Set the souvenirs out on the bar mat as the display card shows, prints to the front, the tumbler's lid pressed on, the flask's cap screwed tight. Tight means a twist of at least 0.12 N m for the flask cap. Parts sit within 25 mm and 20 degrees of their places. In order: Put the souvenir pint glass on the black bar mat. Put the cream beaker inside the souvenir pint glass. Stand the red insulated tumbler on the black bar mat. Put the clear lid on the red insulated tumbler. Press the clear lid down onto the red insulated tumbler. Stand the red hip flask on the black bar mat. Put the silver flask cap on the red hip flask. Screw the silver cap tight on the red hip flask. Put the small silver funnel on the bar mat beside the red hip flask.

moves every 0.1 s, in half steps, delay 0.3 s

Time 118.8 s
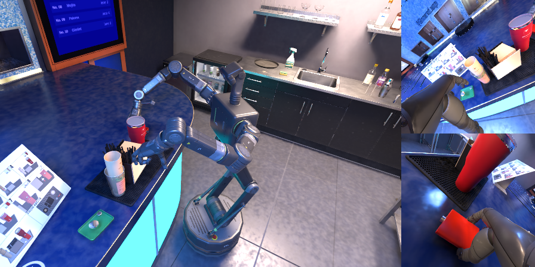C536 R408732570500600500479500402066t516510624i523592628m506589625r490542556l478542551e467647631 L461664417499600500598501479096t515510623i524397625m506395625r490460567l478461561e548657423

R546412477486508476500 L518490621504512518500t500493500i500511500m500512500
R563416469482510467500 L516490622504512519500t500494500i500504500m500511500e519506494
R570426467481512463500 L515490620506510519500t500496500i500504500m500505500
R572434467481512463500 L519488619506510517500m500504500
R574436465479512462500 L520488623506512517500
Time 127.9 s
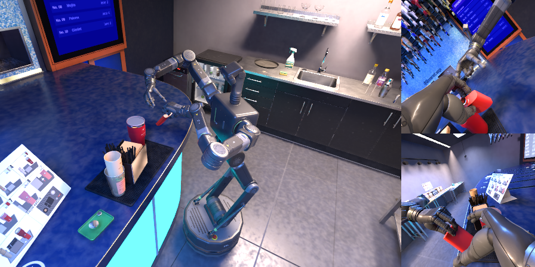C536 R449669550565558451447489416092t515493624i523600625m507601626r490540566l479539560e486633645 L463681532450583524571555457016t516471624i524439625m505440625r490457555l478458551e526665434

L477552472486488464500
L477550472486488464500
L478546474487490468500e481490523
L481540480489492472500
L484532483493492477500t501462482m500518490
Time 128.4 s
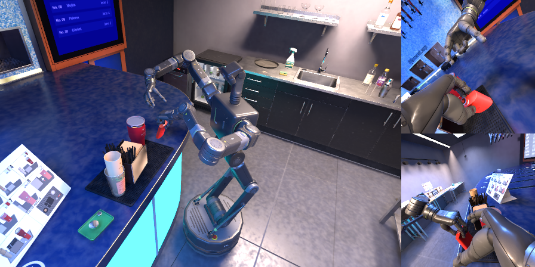C536 R449669550565558451447489416092t515493624i523600625m507601626r490540566l479539560e486633645 L458694525476597510588525460016t515471624i524439625m505440625r490457555l478458551e523661438

L491524486494494481500
L493518487495494487500
L496512491496496491500
L499506494
Lt504462482m500520489
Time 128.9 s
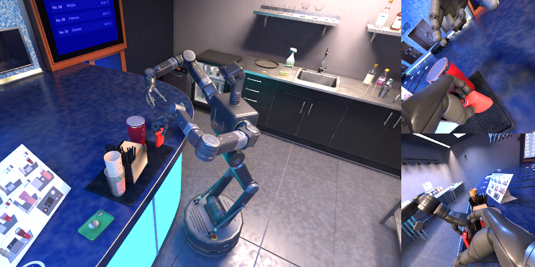C536 R449669550565558451447489416092t515493624i523600625m507601626r490540566l479539560e486633645 L454703521497600502593503465016t514470624i524440625m505439625r490457555l478458551e518661442

hold
L504498499
hold
hold
L502510502494498501500i497520491m505520489
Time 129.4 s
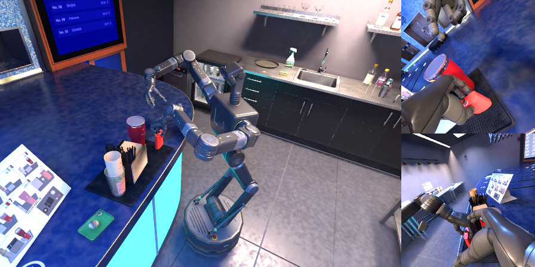C536 R449669550565558451447489416092t515493624i523600625m507601626r490540566l479539560e486633645 L453705520500600500594500466016t513471624i523440625m500440624r490457555l478458551e517661444

L501522504490494502500
L503530503490494502500
R504498499 L503528503492494502500
L504524499
L504518499
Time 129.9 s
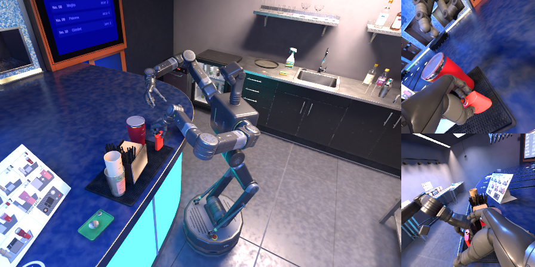C536 R449669550565558451447489416092t515493624i523600625m507601626r490540566l479539560e486633645 L453708520499600496595500468016t513471624i524440625m503439625r490457555l478458551e516661445

L503514497
L504512499
hold
L504504501
hold
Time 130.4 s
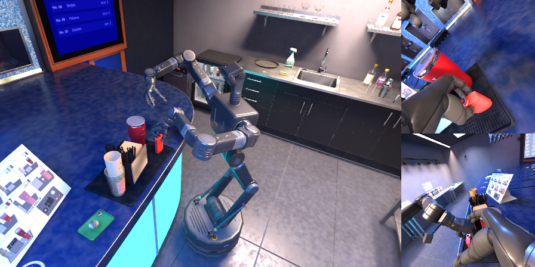C536 R449669550565558451447489416092t515493624i523600625m507601626r490540566l479539560e486633645 L453713520499600494595499470016t513471624i524440625m503439625r490457555l478458551e515663446

hold
R509506531497510505500 Lt503480493i498510496m502511495
R517514564494522508500 Lt501500500i500500501m500501500
R524516585488528509500 L505502503t500501500i500499500m499499500
R528516586486528509500 Lt500501500i500498500m499498500
R529516573481524508500 L504502501t500501500i500498500m499498500
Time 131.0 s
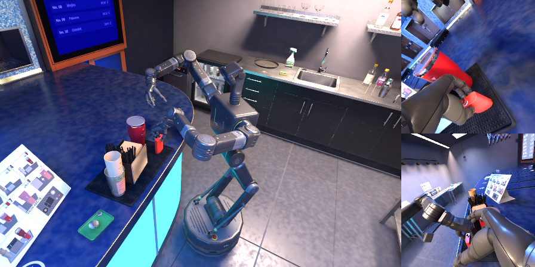C536 R449670553562558448444487418092t515493624i523600625m507601626r490540566l479539560e487634647 L453713520499600494595499470017t513471624i524440624m504439625r490457555l478458551e515663446

R531514556476518503500e566580573 Lt500502500i500497500m500498500
R535514537469510501500e554576555 L503490495t501507500i500491500m501492500r500502504l500501503
R536512521465504498500 L503472497t502508500i500489500m502489500
R533512509462500494500 L505454497t502506500m503491500r500502507l501502506e505470505
R527508500461498492500 L506438490500498500500r500500504l501501503
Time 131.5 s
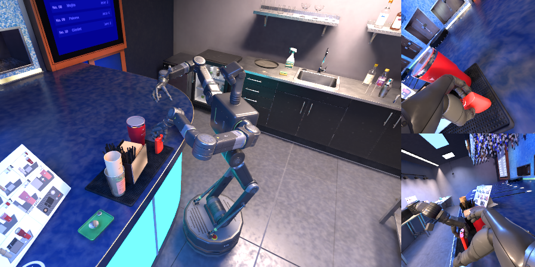C536 R455674570547551428430472435092t515493624i523600625m507601626r490540566l479539560e505650670 L453714521499600494595499470024t512475624i524436625m503436625r490457555l478458551e514663446

R516504498463498490500 L513434468500494500500t501500500r500500502l501502503
R501500494464500488500 L524442435502490500500r500500502l501501503
R484494491466504485500 L533456404502488500500
R467486489467508481500 L538468389502486500500r500500502l500500502
R448480489468510479500 L541478384502486500500r500500502e583500434
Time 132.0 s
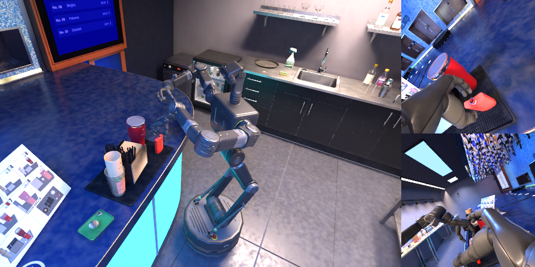C536 R461675572548524416427457447092t515493624i523600625m507601626r490540566l479539560e510664676 L455702518499600494596499472041t514481624i524426625m506425625r490459562l479461557e517658445

R432478491472512476500 L544484387504486499500
R426478492474514475500 L546488389502486500500r500501501l500500501
R430476491478514476500 L546492389502486498500r500501501
R447480492483510481500 L549498390500486498500
R472488492490506490500 L551502390502486498500
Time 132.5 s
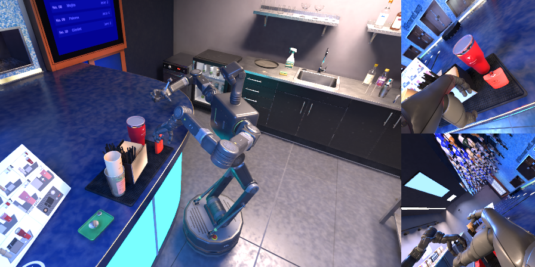C536 R449671569543493410417458463092t515493624i523600625m507601626r490540566l479539560e503676675 L464696492499600496599500483040t515481624i524426625m506425625r490459565l479461559e535657430

L553508389500486498500e597524465
L555512391500488498500e598526471
L557518392497488497500e596526478
L560522394497488497500
L560526394497488497500
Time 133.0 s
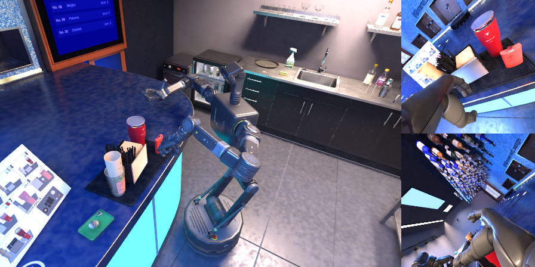C536 R440668568536480409411464473092t515493624i523600625m507601626r490540566l479539560e497684672 L475697466501600497600499494040t515481624i524426625m506425625r490460566l478461560e557664418

L558526394500488498500
L556526395500488498500
L556526395500488500500
L556528395500486500500
L553530393500486500500
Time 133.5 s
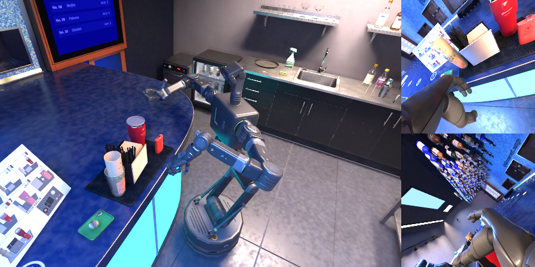C536 R440668568536480409411464473092t515493624i523600625m507601626r490540566l479539560e498684672 L489703441503600496600497504040t515481624i524426625m506425625r490460566l478461560e580671415

L550528394500486502500
L547528391502486502500
L544528389503484503500
L542532390503484503500
L542532398501484504500
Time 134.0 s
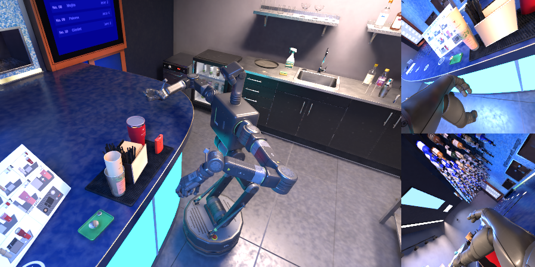C536 R440668568536480409411464473092t515493624i523600625m507601626r490540566l479539560e498684673 L502710416503600497599498515040t515481624i524426625m506425625r490460566l478461560e598678417

L538530407501486504500
L529522428501488504500
L515512460
hold
L498498500
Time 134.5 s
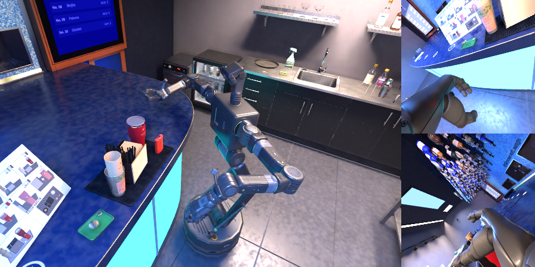C536 R440667568536480409411464473092t515493624i523600625m507601626r490540566l479539560e498684673 L511717391500600500596500527040t515481624i524426625m506425625r490460566l478461560e607680420

hold
hold
hold
R498498502 L497498503
R497500503 L495498503
R495500503 L495498503
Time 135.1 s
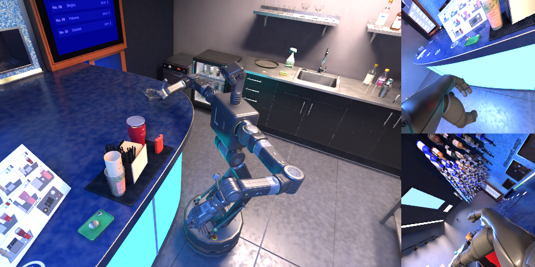C536 R440668568536480409411464473092t515493624i523600625m507601626r490540566l479539560e498684673 L513718388499600500596501529040t515481624i524426625m506425625r490460566l478461560e608680420

L497498503
hold
hold
hold
B500501498
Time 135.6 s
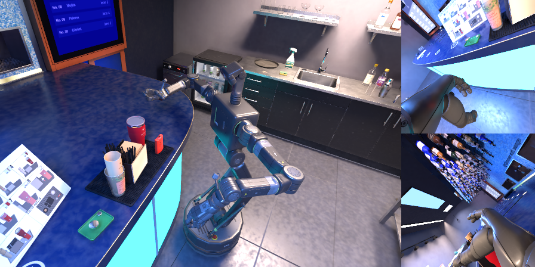C536 R440668568536480409411464473092t515493624i523600625m507601626r490540566l479539560e497684672 L512718389499600500596501529040t515481624i524426625m506425625r490460566l478461560e608680420

B499506491
B498514480
B498522469
B498529460
B497535451
B497541442
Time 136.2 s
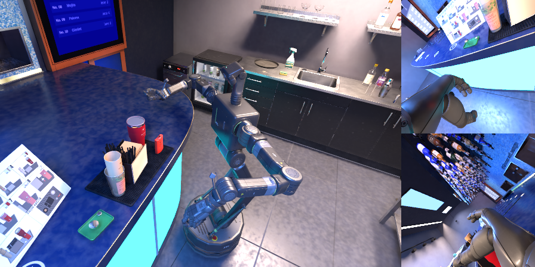C536 R442668571533479408410464476092t515493624i523600625m507601626r490540566l479539560e502684672 L507717388500600499597501525040t515481624i524426625m506425625r490460566l478461560e606680417

B497547434
B498552427
B497555422
B498557419
B497559417
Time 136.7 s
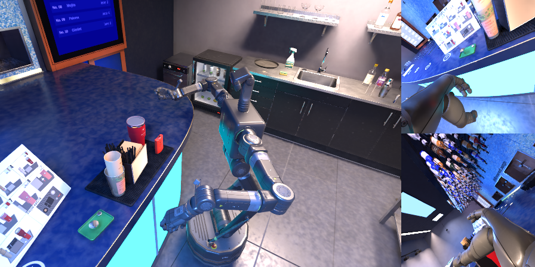C536 R457668574514480403407464494092t515493624i523600625m507601626r490540566l479539560e533684663 L485718382499600500600501506040t515481624i524426625m506425625r490460566l478461560e588680393

B498560415
B497559416
R496500501 B498558417
B497556421
B498552426
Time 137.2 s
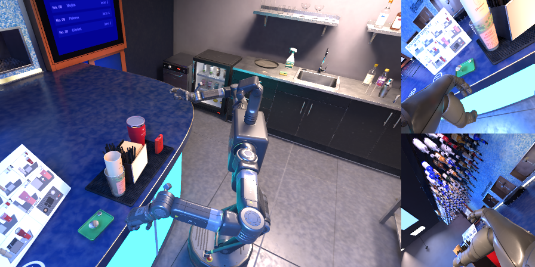C536 R479667574485480403409464522092t515493624i523600625m507601626r490540566l479539560e577684638 L450718382499600500597501476040t515481624i524426625m506425625r490460566l478461560e552680364

B497549431
B497544438
B497538447
B498532455
B498524465
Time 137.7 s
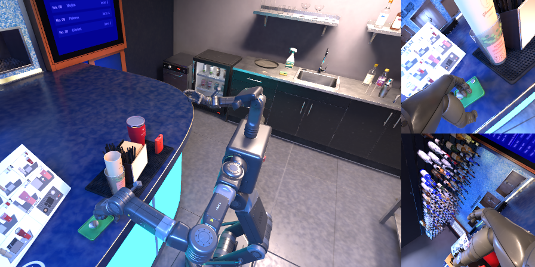C536 R498667568460480411418464545092t515493624i523600625m507601626r490540566l479539560e611684603 L419718392500600500587501451040t515481624i524426625m506425625r490460566l478461560e511680346

B498517475
B499510486
hold
hold
hold
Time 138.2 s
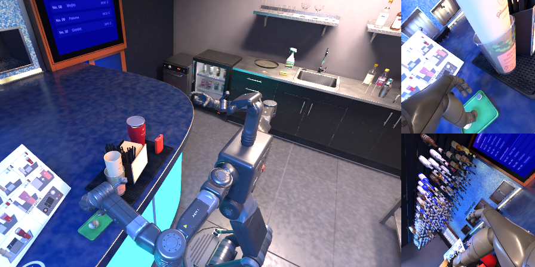C536 R507667564448480417425464556092t515493624i523600625m507601626r490540566l479539560e625684580 L405718399500600500580501440040t515481624i524426625m506425625r490460566l478461560e488680342

hold
hold
L498510502500494500500t500498500i500502500m500502500
L497522507500488500500t500496500i500504500m500504500
R500500502 L497532513500484500500i500504500m500504500
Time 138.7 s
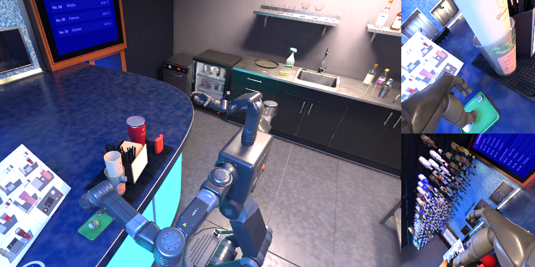C536 R507668565448480417425464556092t515493624i523600625m507601626r490540566l479539560e625684579 L405718400499600500580501440040t515481624i524426625m506425625r490460566l478461560e487680341

L497536515500484498500t500496500i500503500m500504500
L497532515500486500500t501497500m500502500
L499530513500488500500t501485497i499507499m500507498r500500498l501499498
L500524508500490500500t500499500i500501500m500501500r500499500l501500500
L499520506500492500500t501490498i499506499m500506499r500500498l500500499
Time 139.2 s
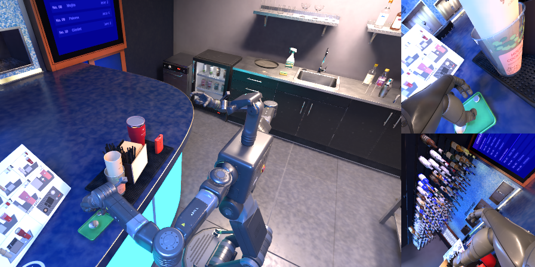C536 R507668564448480417425464556092t515493624i523600625m507601626r490540566l479539560e625684579 L404724402500600500585500448031t515477624i524430625m506430625r490460566l478461560e486680342

L500516502t500507502i500497501m500497502r500500501l500500501
L500516502t500505501m500497501
L500512500
L500508500
hold
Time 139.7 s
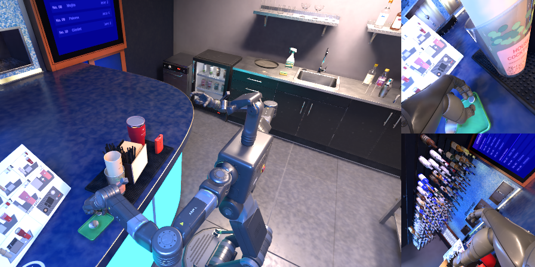C536 R507668564448480417425464556092t515493624i523600625m507601626r490540566l479539560e625684579 L404730403500600500589500454022t516470624i523434625m506434625r490460565l479461559e485681342

L502506498500502498500m501498501
L505504493500506498500
L508504488500508498500
L511504485500510498500m500498501
L511506485500512498500
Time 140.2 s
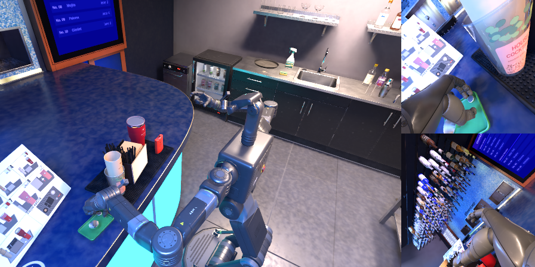C536 R507668564448480417425464556092t515493624i523600625m507601626r490540566l479539560e625684579 L404731403499600500588501453028t515475624i523431626m506432625r490460566l479461560e485681342

L511506485500514498500
L511506485500512498500
L509506486500510498500m500500501
L506504488i500501499
L503502493
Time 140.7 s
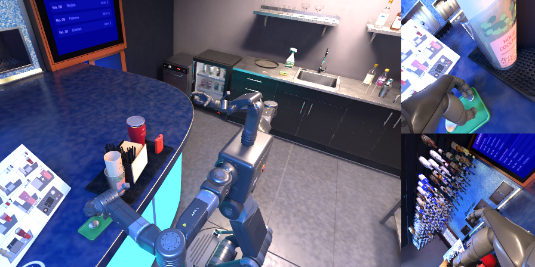C536 R507668564448480417425464556092t515493624i523600625m507601626r490540566l479539560e625684579 L406730401499600501583501445030t515475624i523430626m506430625r490460566l479461560e488681340

L501498496
L496496501500502498500m500499502
L491496506500504498500
L488498509500506500500
L488500511498506500500
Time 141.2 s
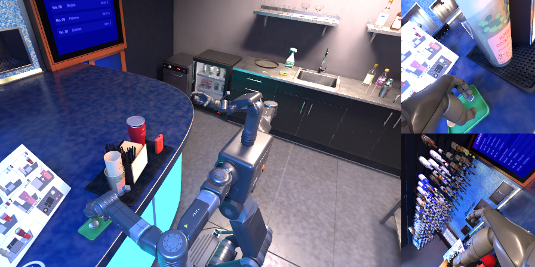C536 R507668564448480417425464556092t515493624i523600625m507601626r490540566l479539560e625684579 L407730399500600501582501442029t515475624i523431625m507431625r490460566l479461560e490681340

Lm500499500
L497498505
Lm500500499
hold
hold
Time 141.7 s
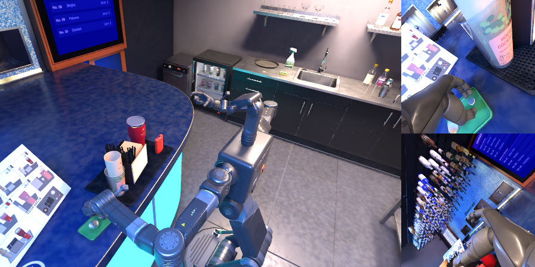C536 R507668564448480417425464556092t515493624i523600625m507601626r490540566l479539560e625684579 L405730400500600500579500439029t515475624i523431625m506430627r490460566l479461560e487681341

hold
L496506501
L494512501
L494514501502502500500
L497512503
L498508502500500500500
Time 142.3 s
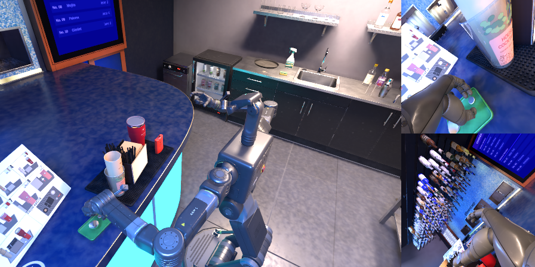C536 R507668564448480417425464556092t515493624i523600625m507601626r490540566l479539560e625684579 L404731400500600500579500439029t515475624i523431625m506431626r490460566l479461560e487681341

hold
hold
hold
Lt500498500i500501500m500502500
L500504502t500496500i500503500m500504500
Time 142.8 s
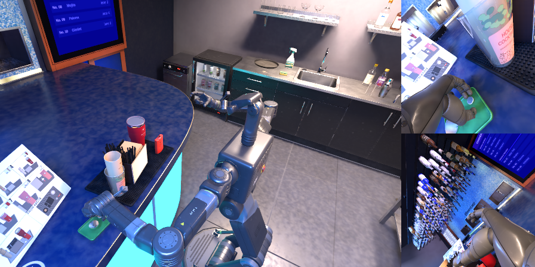C536 R507668564448480417425464556092t515493624i523600625m507601626r490540566l479539560e625684579 L404733401500600500579501439028t515475624i523431625m506433625r490460566l479461560e486681342

hold
Lt500496500i500503500m500504500
L500502502t500496500i500503500m500504500
Lt500496500i500503500m500504500
Lt500495500i500503500m500504500
Lt501495500i500503500m500504500
Lt501494500i500503501m500505501
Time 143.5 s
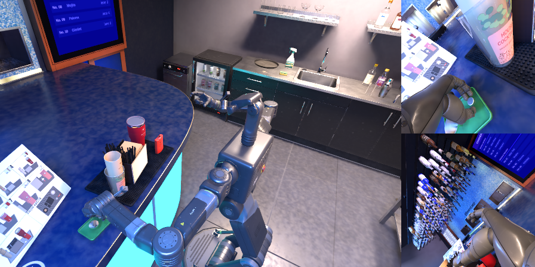C536 R507668564448480417425464556092t515493624i523600625m507601626r490540566l479539560e625684579 L404733401500600500579500439020t515472624i523435625m506438625r490460566l479461560e486681342

Lt501499500i500503501m500499500
Li500505500
Lt501493498i500501499m500503498l500500499
Lt501491498i500501499m500505499r500500497l500500497
R487510495501500496500t500505500i500494500m500495500 L500498500
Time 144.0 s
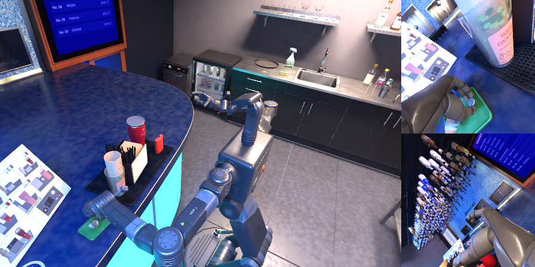C536 R507668564448480417425464556092t515493624i523600625m507601626r490540566l479539560e625684579 L404732401500600500579500439014t515470625i524439626m506442626r490460566l479461560e486681342

R461532482502500491500t500511500i500488500m500490500 L500490500r500500497
R438552471503502485500t499511500i500488500m500489500 L498478502i499503499r500500497l501499498
R426566466504502481500t499510500i500488500m500489500 L498466502
R424568462503502479500t500511500i500488500m500488500 L503452505502498500500
R421568461505500478500t500511500i500495500m500489500 L514440509502494500500t500494498r500499498l500500499
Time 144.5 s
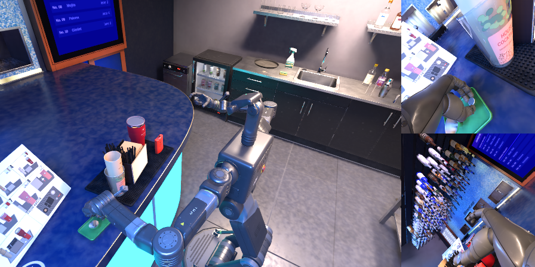C536 R505670563447482417424465555082t516498625i523594625m507596626r490540566l479539560e623687580 L404732401500600500579500439013t515468625i524438626m507442626r490460563l478461557e486681342

R419566459505498478500i500495500m500495500 L535432517502486500500
R419568459507496476500t500502500m500496500 L558430528500476498500
R420570457506492474500t500498500i501500500m500499500 L578432535502468498500
R423568458506490474500t500504499i500498500m500496499l500500499 L591434541502464498500
R427564459508486473500t500501500i500499500m500499500l500501500 L599436545502462498500
